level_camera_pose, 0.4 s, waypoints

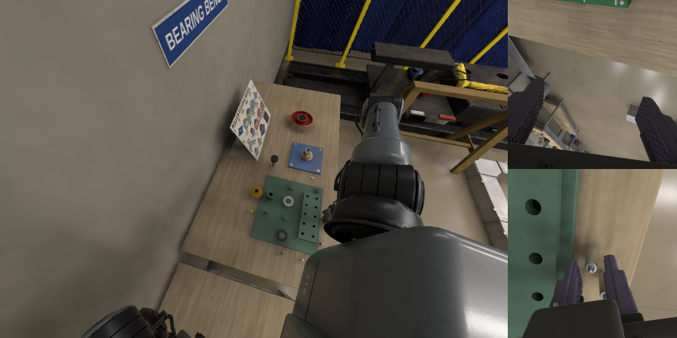R 368 862 198, 0 100 0, 100 0 4, 25. L -114 526 -222, 33 76 -56, 52 35 78, 94. Base. Head -66 60. Camera 1765, 0 87 50, 100 0 0
R592715299500600500600500504025 L472631195533576444552535578094 B500500500 E500500

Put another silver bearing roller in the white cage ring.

R592715299500600500600500504000
